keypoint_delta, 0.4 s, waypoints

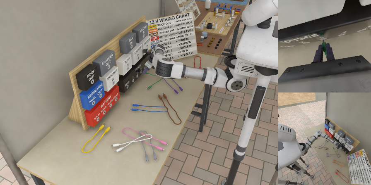R -2 981 1518, -44 87 23, 46 0 89, 12. Base. Camera 1051, -3 61 79, 100 4 0

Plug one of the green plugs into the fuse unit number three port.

R499501502506501508495501486 B500500500
